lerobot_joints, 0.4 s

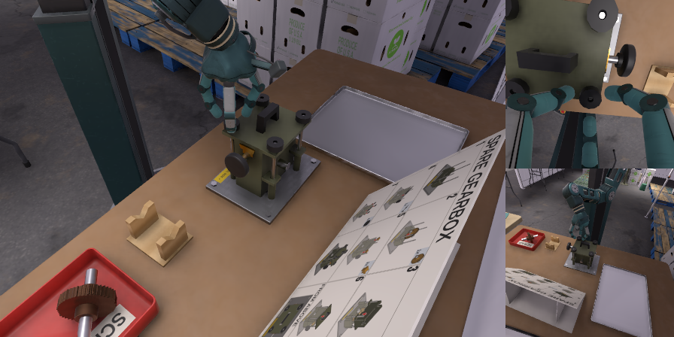R joints 84 15 91 42 -111 90, 188 -358 178, 0 -1 -100, -94 -35 0, 45, tips 0 -31 152, 26 15 153, -27 15 152. Torso joints 817. Base. Camera 120 -893 571, 14 69 -70, 98 -19 1
{"j1.pos": 83.9, "j2.pos": 14.9, "j3.pos": 91.2, "j4.pos": 42.1, "j5.pos": -111.1, "j6.pos": 89.7, "grip.pos": 30, "thumb_x.pos": 0.0, "thumb_y.pos": -30.9, "thumb_z.pos": 152.3, "index_x.pos": 26.4, "index_y.pos": 15.2, "index_z.pos": 152.7, "middle_x.pos": -26.7, "middle_y.pos": 15.4, "middle_z.pos": 152.4, "t1.pos": 816.6, "forward.pos": 0.0, "left.pos": 0.0, "turn_left.pos": 0.0}

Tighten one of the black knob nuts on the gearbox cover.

{"j1.pos": 83.6, "j2.pos": 15.6, "j3.pos": 86.6, "j4.pos": 40.8, "j5.pos": -111.1, "j6.pos": 83.5, "grip.pos": 31, "thumb_x.pos": 0.0, "thumb_y.pos": -31.0, "thumb_z.pos": 152.3, "index_x.pos": 26.7, "index_y.pos": 15.4, "index_z.pos": 152.8, "middle_x.pos": -26.8, "middle_y.pos": 16.0, "middle_z.pos": 152.5, "t1.pos": 816.6, "forward.pos": 0.0, "left.pos": 0.0, "turn_left.pos": 0.0}
